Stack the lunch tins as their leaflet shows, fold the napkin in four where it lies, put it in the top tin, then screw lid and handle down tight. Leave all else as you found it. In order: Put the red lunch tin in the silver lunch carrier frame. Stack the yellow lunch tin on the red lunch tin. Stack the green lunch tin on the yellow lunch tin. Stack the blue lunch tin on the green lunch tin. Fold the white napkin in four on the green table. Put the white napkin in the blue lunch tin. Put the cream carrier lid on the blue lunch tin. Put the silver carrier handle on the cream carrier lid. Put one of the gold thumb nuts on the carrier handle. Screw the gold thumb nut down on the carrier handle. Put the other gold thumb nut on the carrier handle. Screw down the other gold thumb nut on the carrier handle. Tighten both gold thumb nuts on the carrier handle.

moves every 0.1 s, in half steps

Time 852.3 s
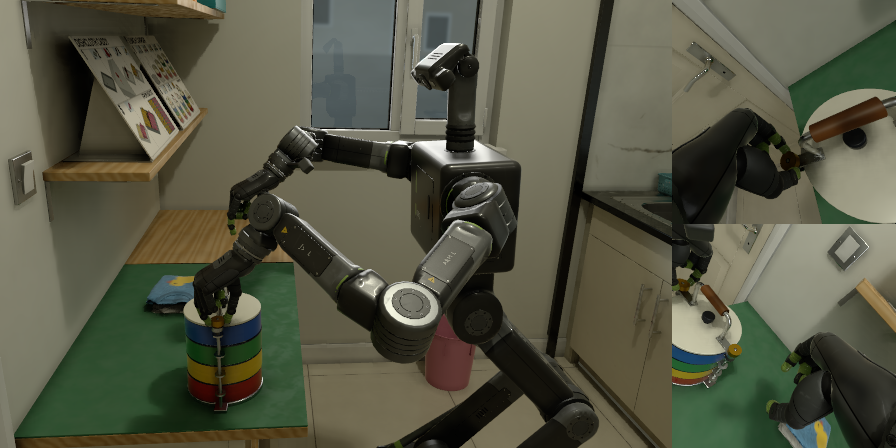C518 R453606554488599493412486455027t514518624i515575626m506544574r490541566l479539560e485573647 L449626486499600500596501527010t518471624i516438625m507455562r490457556l478458551e531603445

L502496504500514502500
L502496504500514502500
L502496504500516500500
L500496504500516500500
L500496504500516500500t498478493
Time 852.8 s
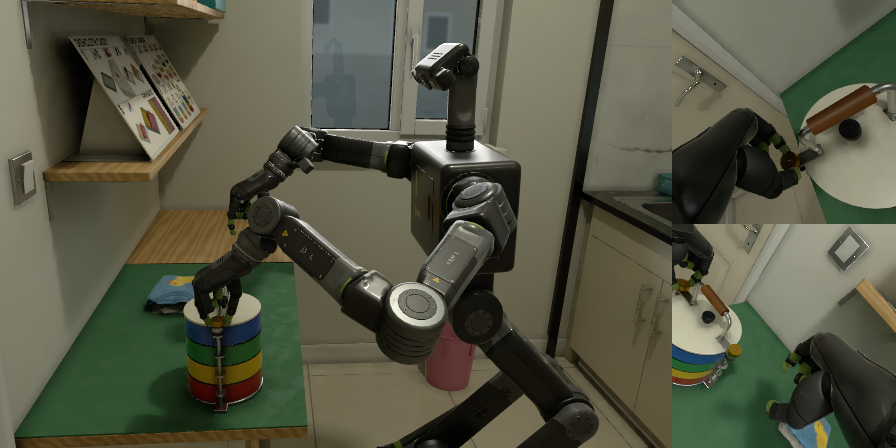C518 R453606554487599493412486455027t514518624i515575626m506544574r490541566l479539560e485573647 L449626486499600499599501516010t518471624i516438625m507455562r490457556l478458551e533603443

L502496504500516500500
L502496504500516500500
L502496504500516500500
L501494506500516500500
L501494506502516500500
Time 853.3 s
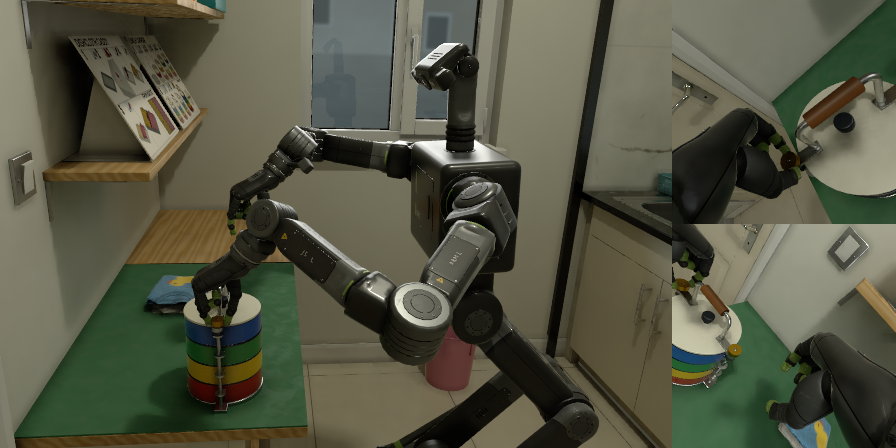C518 R453606554488599493412486455027t514518624i515575626m506544574r490541566l479539560e485573647 L449626487499600499600501502010t518471625i516438625m507455562r490457556l478458551e534602442

L501496506502516502500
L501496506500516502500t497478492i503521492
L501496506500516500500
L499494506500516500500
L500496504500516500500
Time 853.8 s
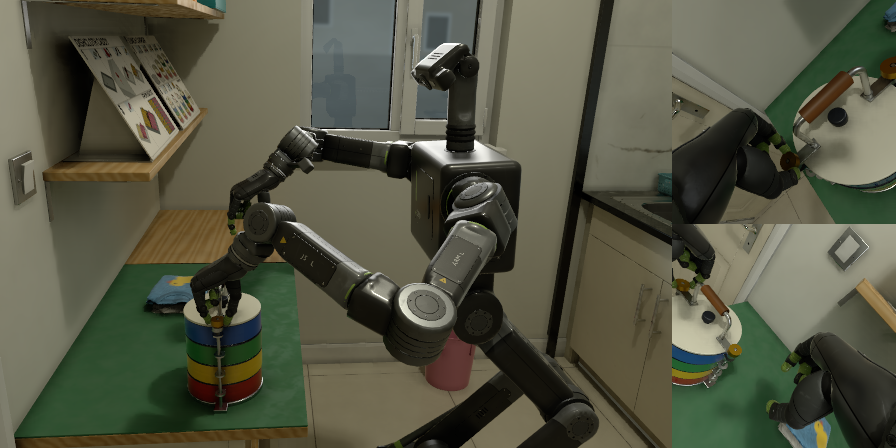C518 R453606554487599493412486455027t514518624i515575626m506544574r490541566l479539560e485573647 L449626487499600500599501489010t517472624i517438625m507455562r490457556l478458551e535602442

L502496504500516500500
L502496504500516500500
L500496504500516500500
L502496504502516500500
L502496504502516502500
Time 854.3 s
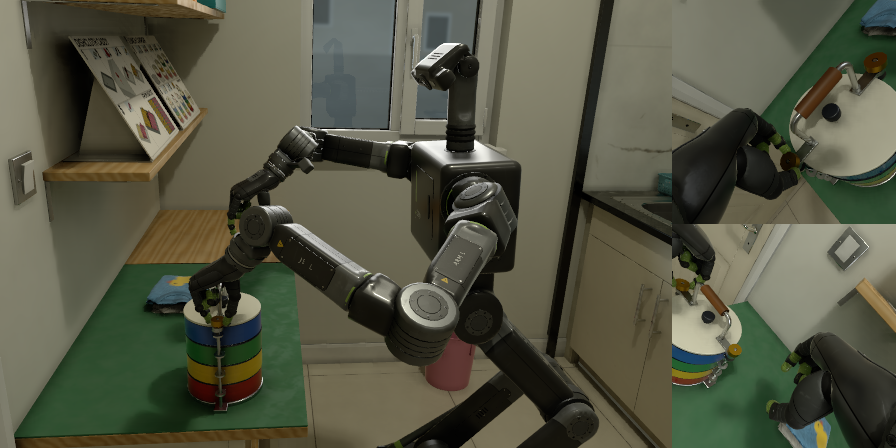C518 R453606554487599493412486455027t514518624i515575626m506544574r490541566l479539560e485573647 L449626487499600500597501476010t517472624i517438625m507455562r490457556l478458551e536602441

L502496504500516500500
L503496504500516500500
Lt496478493
hold
hold
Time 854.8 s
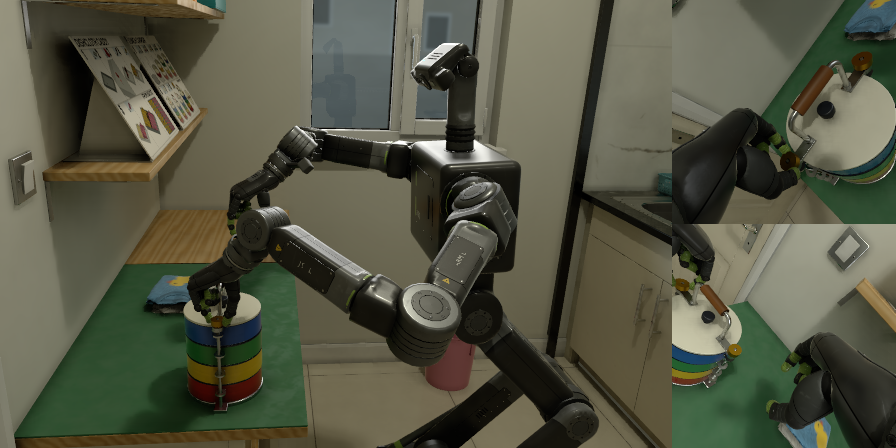C518 R453606554488599493412486455027t514518624i515575626m506544574r490541566l479539560e485573647 L449626487499600501594501467010t517471624i517438625m507455562r490457556l478458551e537602441

Lt498489497i501511497
L502496502500498500500t501500500i500501500
L502496502500488500500t500501500i500499500e498494498
L502498502498476500500t500501500i500499500
L502498500498468500500t500501500i500498500
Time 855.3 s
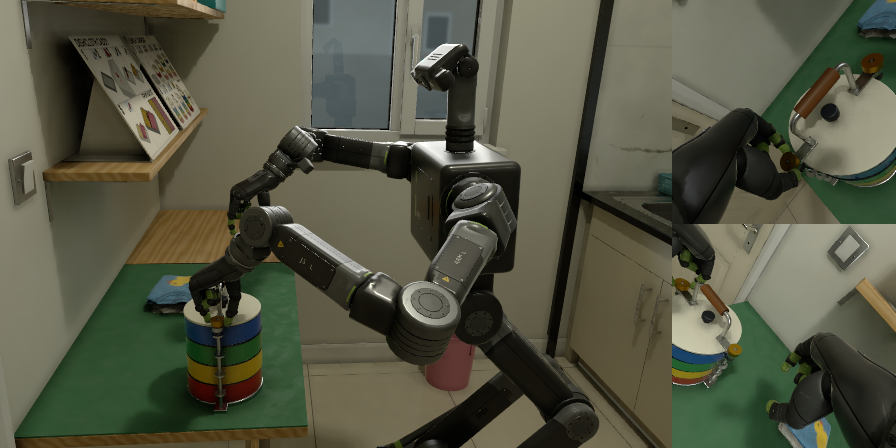C518 R453606554487599493412486455027t514518624i515575626m506544574r490541566l479539560e485573647 L449626487499600500598501478014t517474625i516436626m507455562r490457556l478458551e536601441

L502498500500466500500t500502500i500498500
L502498500500466500500t500504500i500495500m500501504r500502504l500501503
L502500500500466500500t499503500m500502507
L502498502500466500500t499501500i499497500m500501508r500502507l501502506
L502496502500466500500m500500506l500501504
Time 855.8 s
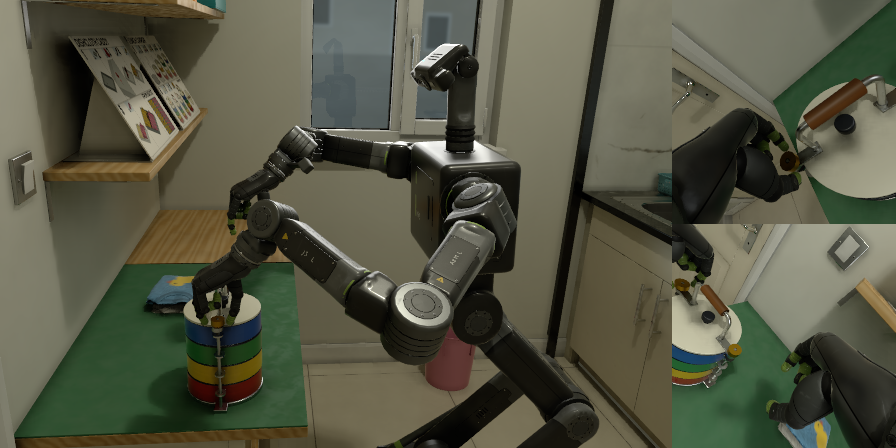C518 R453606554487599493412486455027t514518624i515575626m506544574r490541566l479539560e485573647 L449626487499600500600501508018t516477625i516430626m507456570r490459562l479460556e534602442

L500496500498466500500t499499500m500500505r500500504l500500503
L500496500498466500500m500500502r500500502l500500502
L502496500500466500500m500500502r500500502l501501502
L502498502500470500500l500500501
L502498502498480500500l500500501
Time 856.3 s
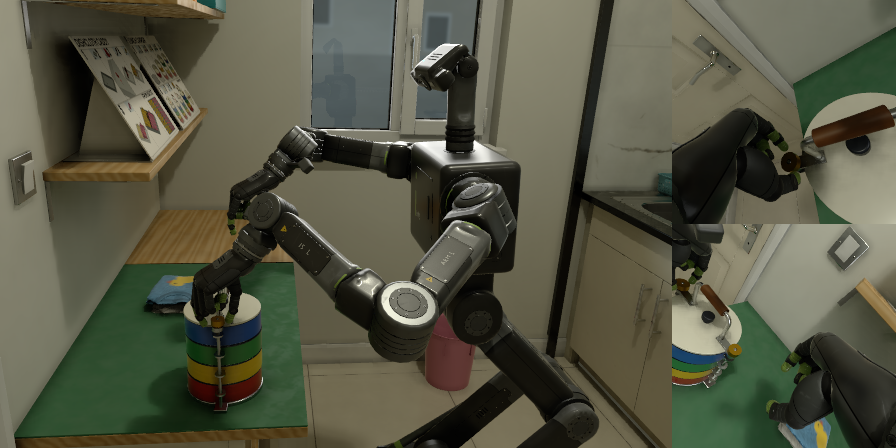C518 R453606554487599493412486455027t514518624i515575626m506544574r490541566l479539560e485573647 L449626486499600500593501536018t515476625i515430626m507457574r490459565l479461559e530603445

Lr500500501l500500501
hold
hold
L503498504
hold
L503498504
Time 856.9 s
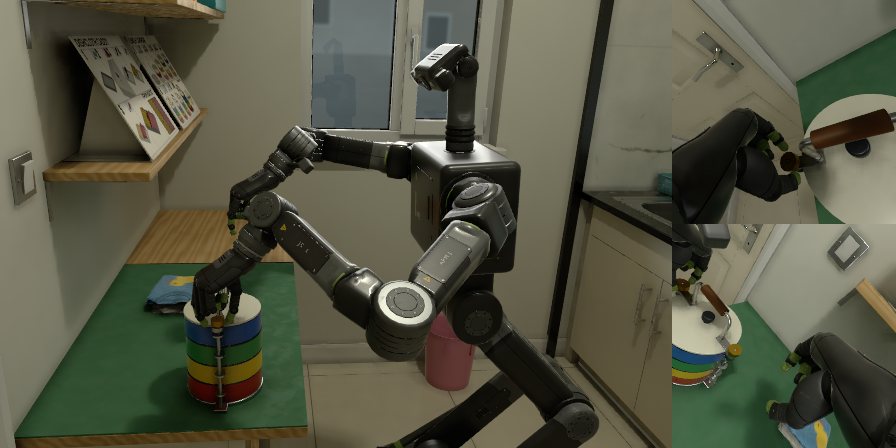C518 R453606554487599493412486455027t514518624i515575626m506544574r490541566l479539560e485573647 L449626487499600499593501538018t515476625i515430626m507457574r490459566l479461560e529604446

hold
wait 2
Lt500494500i500506500
hold
Lt500494500i500507500
Lt500500499i501507500
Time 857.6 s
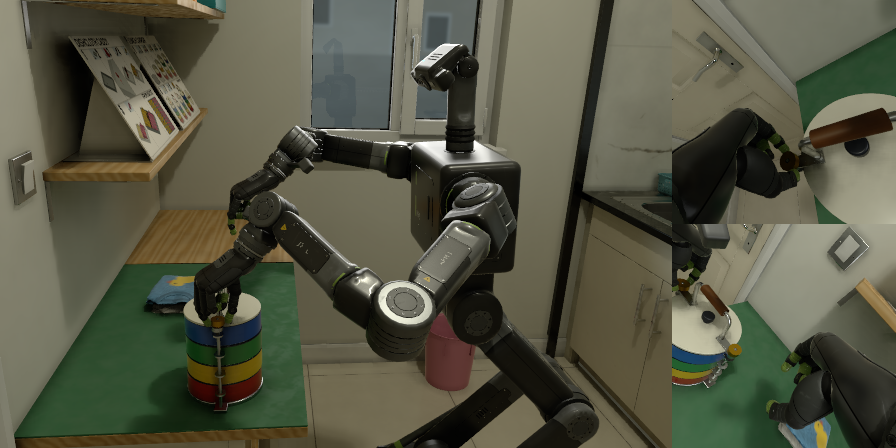C518 R453606554487599493412486455027t514518624i515575626m506544574r490541566l479539560e485573647 L450626487499600499593501538012t515473625i515435626m507456574r490459566l479461560e529604446

Lt500494498i501507498
Lt501485496i502514495m500500497r500500497l500500498
Lt502478494i503518493l501500497
Lt501482495i502514495m500500497r500500497
Li502515495m500500497r500500497l501499497
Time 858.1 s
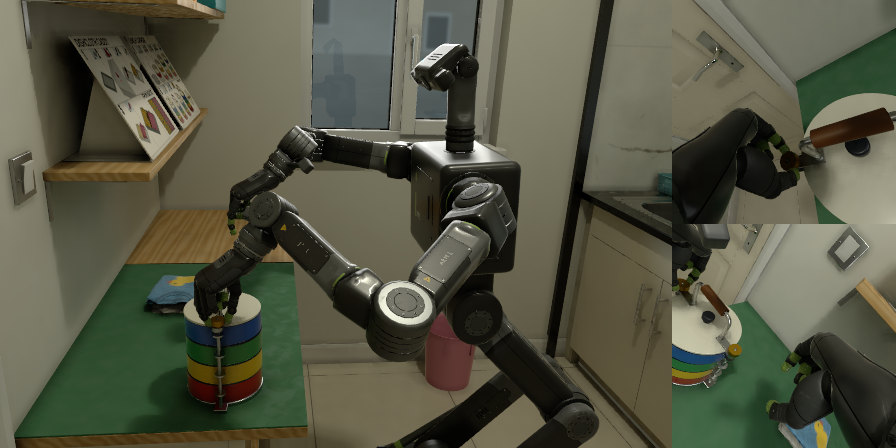C518 R453606554488599493412486455027t514518624i515575626m506544574r490541566l479539560e485573647 L450626487499600499592501538010t516472625i516437626m507456571r490459563l479461557e529604446

Lt501481494i503518494m500500497r500500497
Lt501480494i504519493m500500497r500500497l500500498
Lt501478493i504521492m500500497r500500497l500500498
Lm500500497l500500498
Lm500500497r500499497l500499498
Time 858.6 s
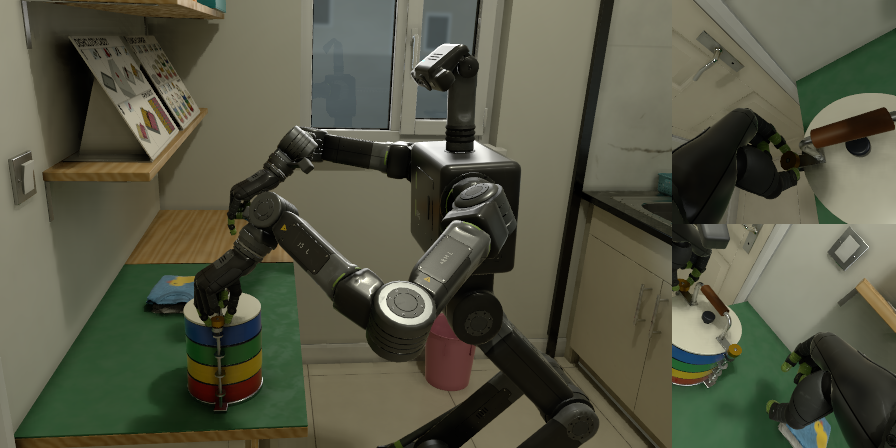C518 R453606554487599493412486455027t514518624i515575626m506544574r490541566l479539560e485573647 L450626486499600499592501538010t516472624i517437626m507456566r490459559l479460553e529604446

Lm500500497l500499498
hold
Lm500499498r499499499l500499499
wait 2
L502496504500504500500
L502496504500508500500
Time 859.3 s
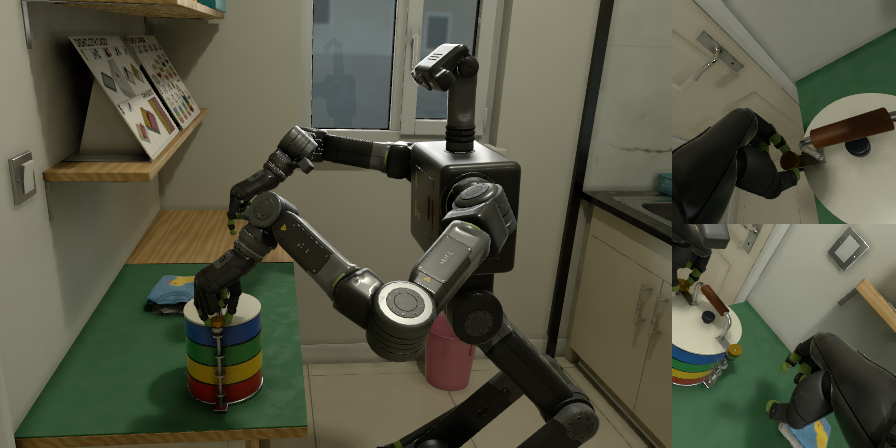C518 R453606554487599493412486455027t514518624i515575626m506544574r490541566l479539560e485573647 L450626487499600499593501538011t516472624i517437626m507455563r490458556l478458551e529604446

L502496504500512500500
L502496504500516500500
L502496504500516500500
L502496502500514500500t500481494i501518494r500499499
L502496500500514500500t501483495i501515495
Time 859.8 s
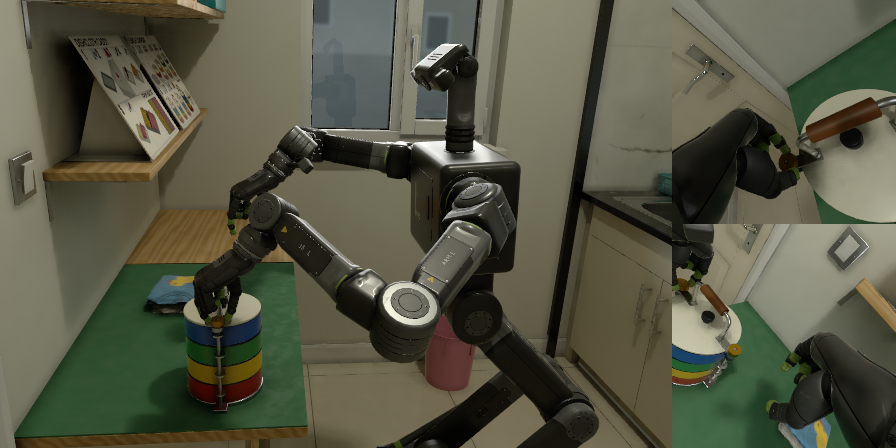C518 R453606554488599493412486455027t514518624i515575626m506544574r490541566l479539560e485573647 L449626487499600499596501527010t516471624i517438625m507455563r490458556l478458551e530603445

L502496500500514500500t500490497i500509497r500499499
L502496498500514500500t500488497i501511497
L502496500500516500500t500485496i502514496e511492491
L502496500500516502500t500483495i503516495
L502496500500514502500t500481494i503518494
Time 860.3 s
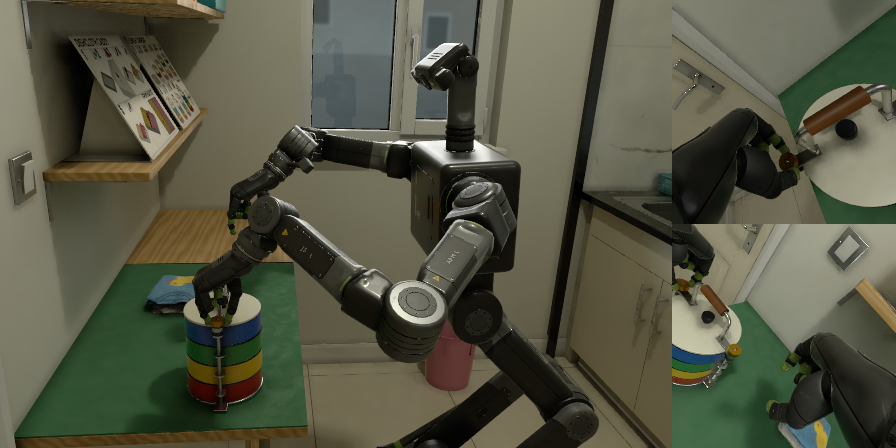C518 R453605554487599493412486455027t514518624i515575626m506544574r490541566l479539560e485573647 L449626487499600499599501513010t517472625i515437626m507455562r490457556l478458551e533602443

L502496500500514500500t499479493i503520492
L502496500500514500500t499478493i503521492
L500496500500514500500
L502496500500516500500
L502496500500516500500
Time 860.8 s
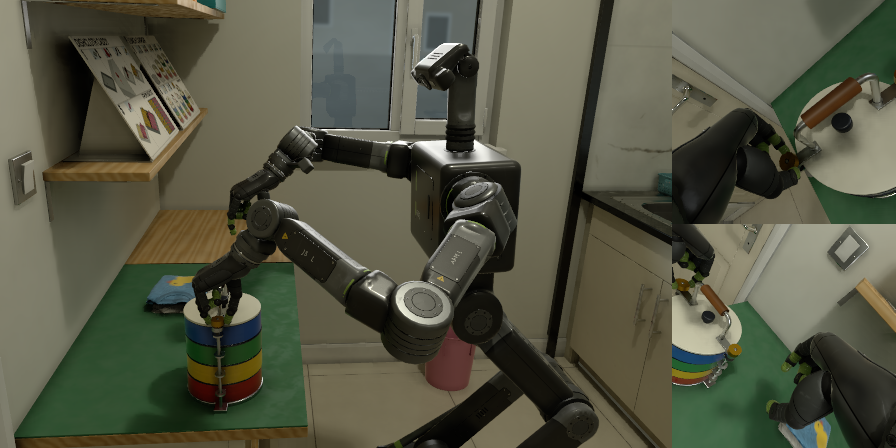C518 R453606554488599493412486455027t514518624i515575626m506544574r490541566l479539560e485573647 L450626487499600499600501500010t517471624i515438625m507455562r490457556l478458551e535602442

L500496502500514500500
L500498502500514500500
L500498502500514500500
L500496502500516500500
L500496502502516500500
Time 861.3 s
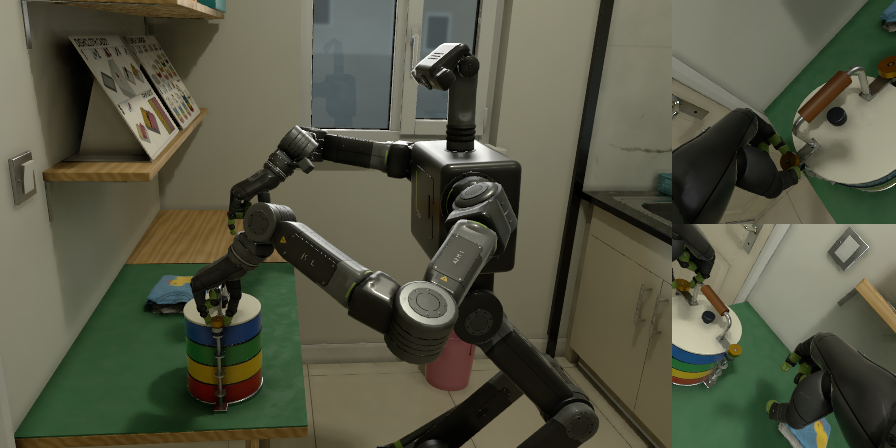C518 R454606554487599493412486455027t514518624i515575626m506544574r490541566l479539560e485573647 L449626487499600500599501487009t518471624i515438625m507455562r490457556l478458551e536601441

L502496502502514500500t497479493
L502496502500514500500
L502496504500516500500t495479492
L502496504500516502500
L502496502500516502500
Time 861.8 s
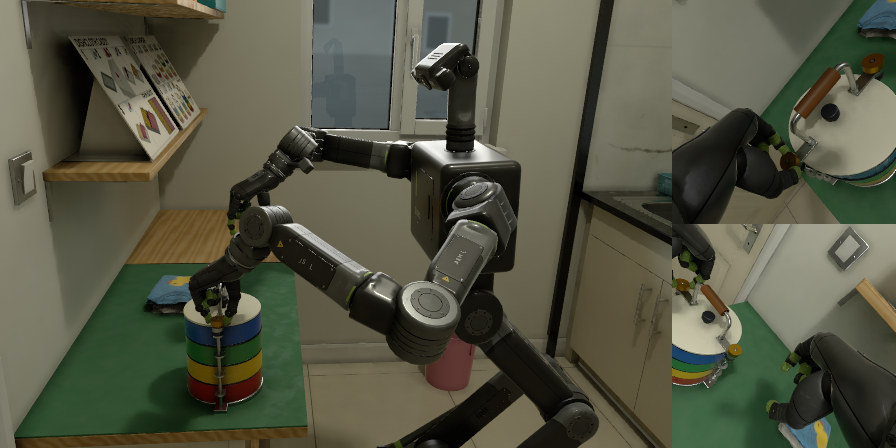C518 R453606554488599493412486455027t514518624i515575626m506544574r490541566l479539560e485573647 L449626487499600500597501474009t519471624i515438625m507455562r490457556l478458551e536601441

L502494502500514500500
hold
L502494504500504500500t494480493i504521492
hold
hold
Lt495484495i503516494
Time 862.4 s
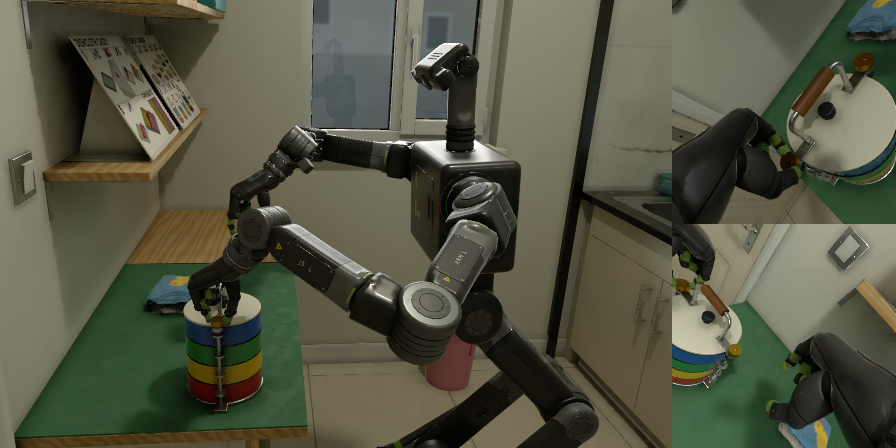C518 R453606554488599493412486455027t514518624i515575626m506544574r490541566l479539560e485573647 L449626487499600500595501468009t519471624i516438625m507455562r490457556l478458551e537601441

L502496502500498500500t498495499i501506499
L502496502500486500500t500501500i500499500
L504496502500474500500t500501500
L502498502498466500500t500501500i500498500
L502500500498464500500t500502500i500498500
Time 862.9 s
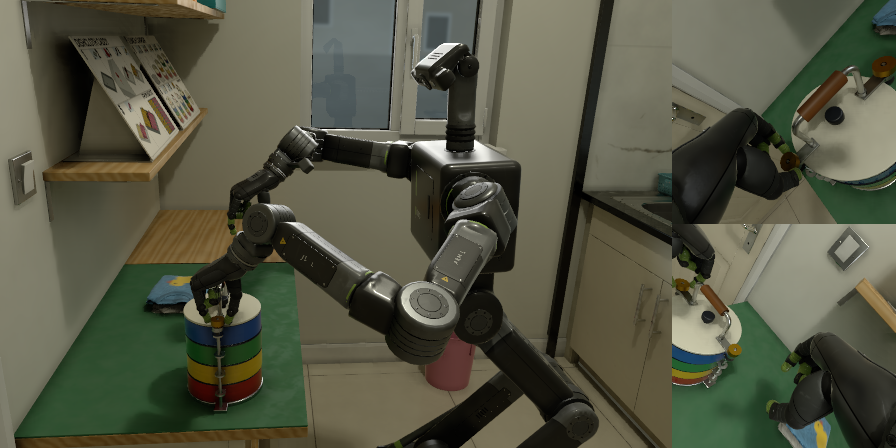C518 R453606554487599493412486455027t514518624i515575626m506544574r490541566l479539560e485573647 L449626487499600500599501487013t518473625i516435626m507455562r490457556l478458551e536601441

L502500500500462500500t500504500i500495500m500501502r500501501l500501501
L502500502500462500500t498504500m500501506r500501502
L502500502500464500500t497502500m499501508r500502506l500502505
L502498500498464500500t497500500m499501507r500501504l501501504e483498510
L502496500498464500500m500500505l501502504
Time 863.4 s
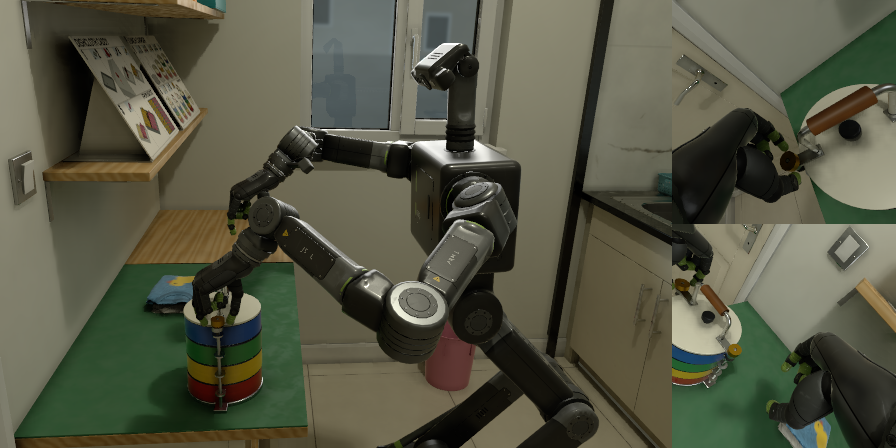C518 R453606554487599493412486455027t514518624i515575626m506544574r490541566l479539560e485573647 L449626487499600500598501520018t516477625i516430626m506457571r490459561l478460555e533602443

L502496500500466500500m500500502r500502503l501501503
L502498502500478500500m500500502r500502503
Lm500500502r500501503l500500502
hold
Lm500499501r500499501l500500501
Lr500499501
Lt500494500i500506500r500499502l500499501
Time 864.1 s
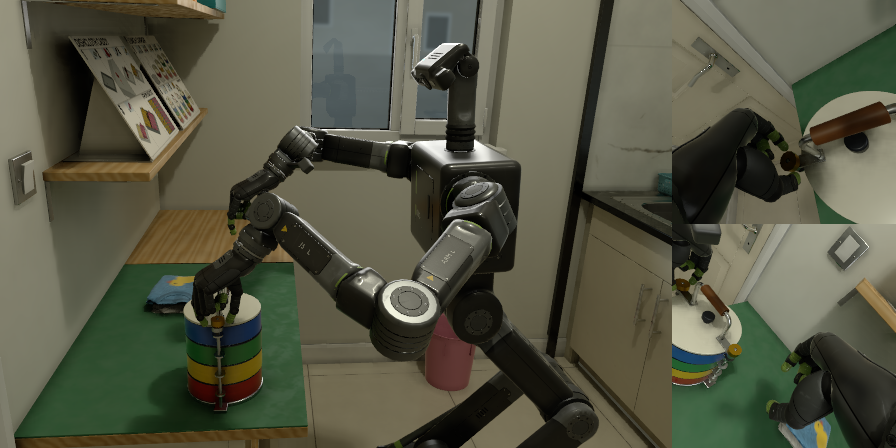C518 R453606554488599493412486455027t514518624i515575626m506544574r490541566l479539560e485573647 L449626486499600499594501533018t515477625i516430626m506457574r490460565l479462559e530603445

L502496502
L504496502t500495500i500506500r500500501
Lt500501500i500506500
Lt500495498i500506498
Lt501486496i502514495m500500497r500500497l500500498
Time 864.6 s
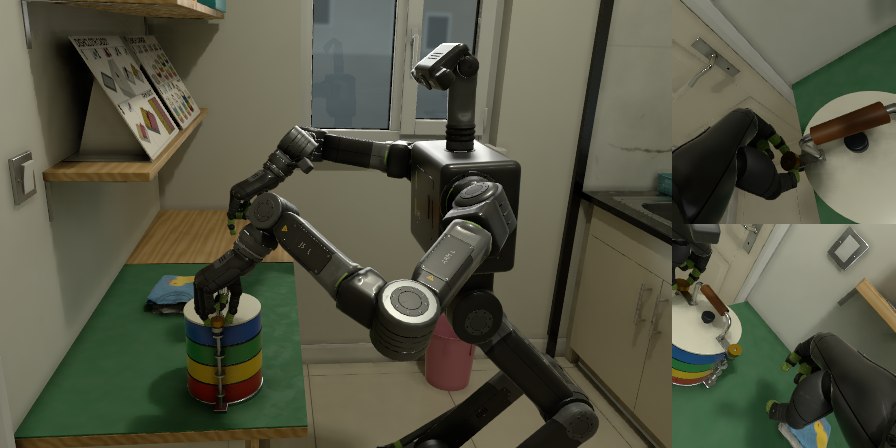C518 R453606554488599493412486455027t514518624i515575626m506544574r490541566l479539560e485573647 L450626486499600499594501533012t515473624i515436626m506456574r490460566l479461560e530603445

Lt502478493i503520492l501500497
Lt501484496i502515495m500500497r500500497
Lt501490498i502509498m500500497r500500497l501499497
Lm500500497r500500497
Lm500500497r500500497l500500498
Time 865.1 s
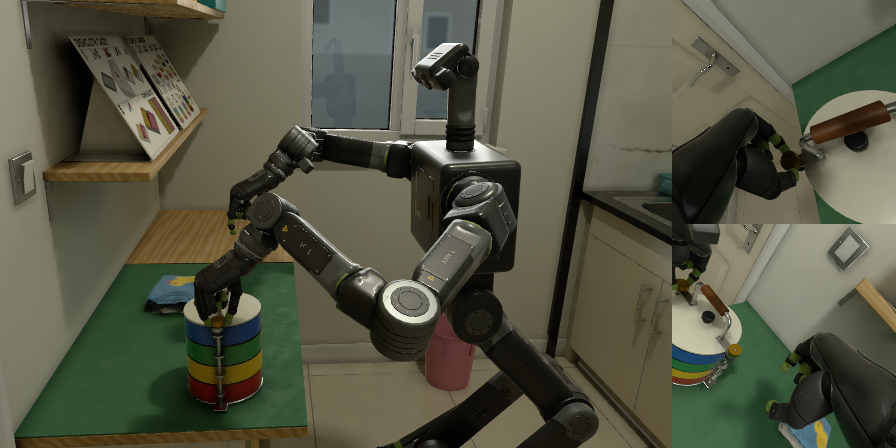C518 R453606554487599493412486455027t514518624i515575626m506544574r490541566l479539560e485573647 L450626486499600499594501533011t515472624i516436626m507456569r490460561l479460555e530603445

Li501510497m500500497r500500497l500500498
hold
Lt501491498m500500497r500499497l500499498
hold
Lm500500497l500499498
L502496504500506500500
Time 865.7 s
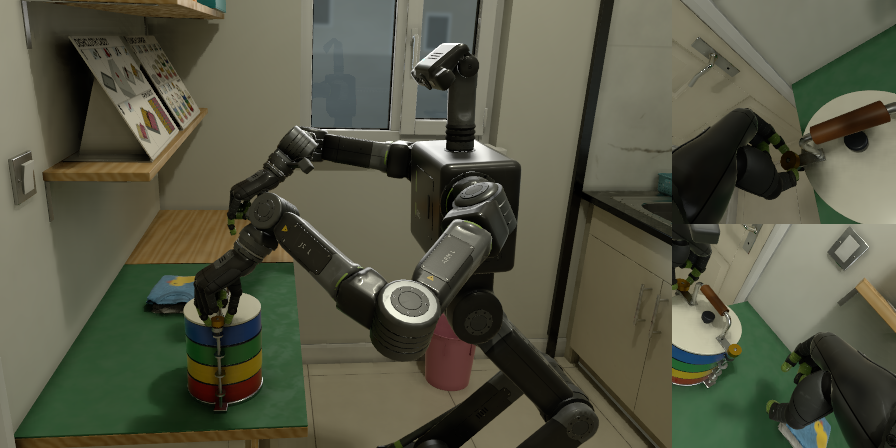C518 R453606554488599493412486455027t514518624i515575626m506544574r490541566l479539560e485573647 L450626486499600499595501532011t515472624i515436626m507456564r490459557l479459552e530603445

L500496504500512500500m500499498r500499499l500499499
L500496504500516500500
L502496504500516500500t501488497i502512496r499498499
L502496504500516500500t501490497i502510497
L501496506500514500500
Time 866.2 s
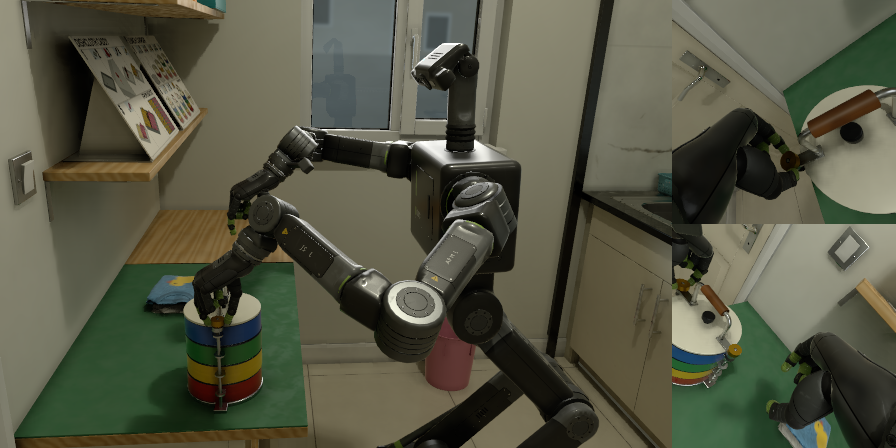C518 R453606554488599493412486455027t514518624i515575626m506544574r490541566l479539560e485573647 L449626487499600500598501520012t515472624i515436625m507455563r490457556l478458551e532602444

Lt500489497i502511497
L502496502500504502500
hold
L502496502500500500500t501490498i501509498
hold
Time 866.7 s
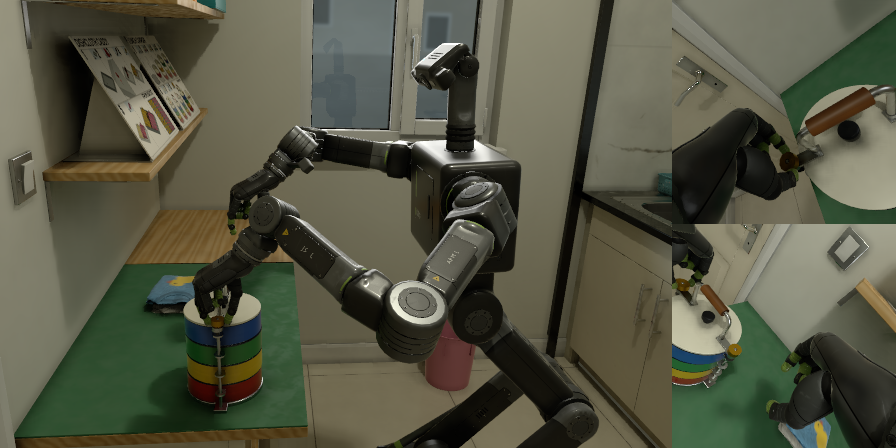C518 R453606554487599493412486455027t514518624i515575626m506544574r490541566l479539560e485573647 L449626487498600500599502517011t514472624i516437625m507455563r490457556l478458551e533602443

hold
L502496502500506500500i501510497
L502496500500512500500
L502496500500516500500
L502496502500516500500
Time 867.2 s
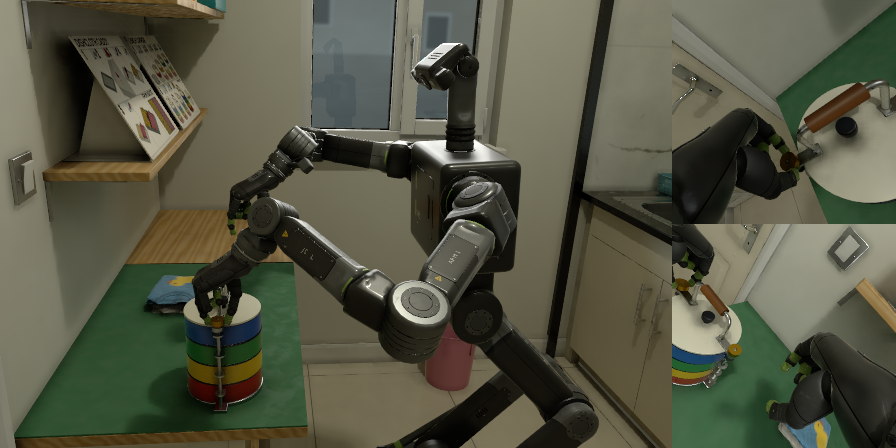C518 R453606554488599493412486455027t514518624i515575626m506544574r490541566l479539560e485573647 L449626487499600500600501509011t516472624i515437625m507455562r490457556l478458551e534602443

L502496502500516500500
L502496504500514500500
hold
L502498502500504500500
hold
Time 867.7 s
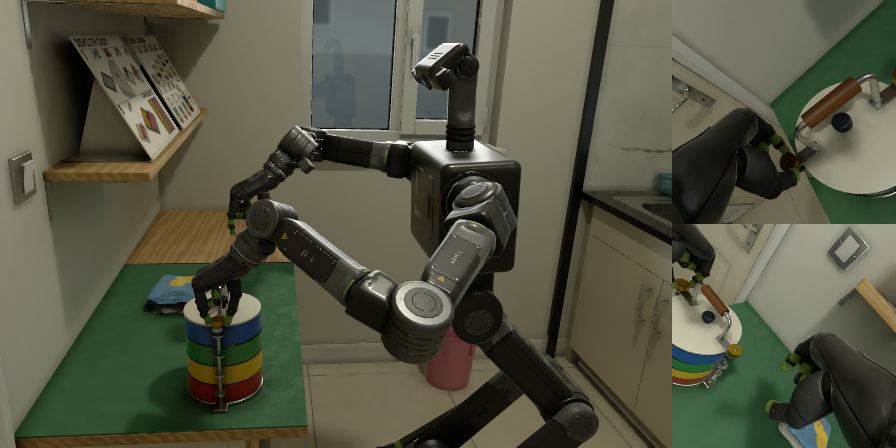C518 R453606554487599493412486455027t514518624i515575626m506544574r490541566l479539560e485573647 L449626487499600500600501501011t516472624i515437625m507455562r490457556l478458551e534602442

hold
L502496502500506500500
L502496502500512500500
L502498502500514500500
L502498502500516502500
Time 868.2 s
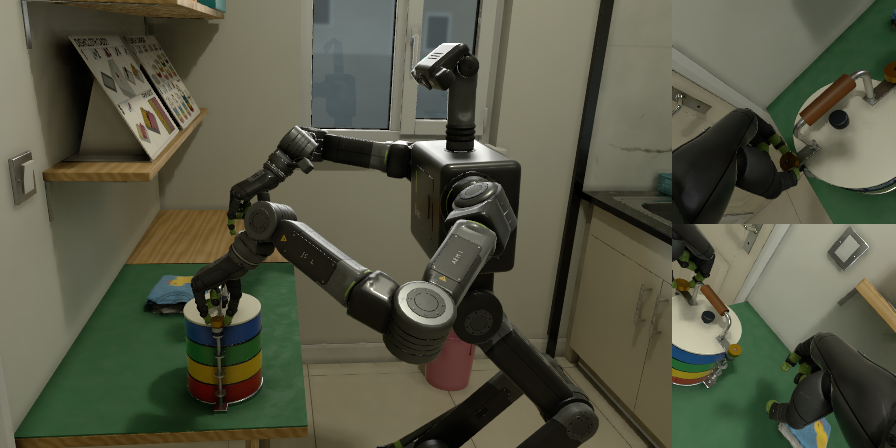C518 R453606554488599493412486455027t514518624i515575626m506544574r490541566l479539560e485573647 L449626487499600500600501493011t516472624i515437625m507455562r490457556l478458551e535602442

L502498502500516502500
L502496502500514500500
L502496502500510500500t497488497i502511497
Lt497486496i502513496
Lt498484495i503515495
Lt498482494i503518493
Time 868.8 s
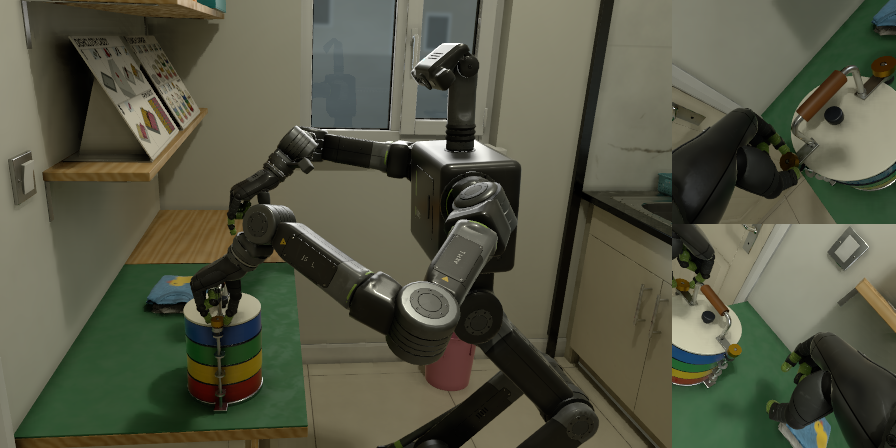C518 R453606554488599493412486455027t514518624i515575626m506544574r490541566l479539560e485573647 L450626487498600500599502484010t517471624i515438625m507455562r490457556l478458551e536601441

Lt498480494i504520493
L500496502498504500500t498480493i504521492
L502496502498508500500
L502496502500514500500i502520492
L502496502502516500500
L502496502500518500500
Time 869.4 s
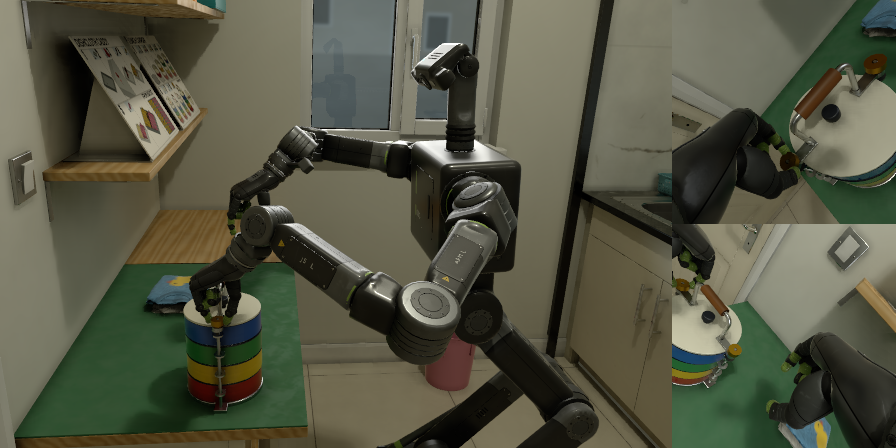C518 R453606554488599493412486455027t514518624i515575626m506544574r490541566l479539560e485573647 L450626487499600500597501476010t518471624i515438625m507455562r490457556l478458551e537601441

L502496502500516500500
L502496502500512500500t496480493
hold
Lt494480493
L502496502500502500500
hold
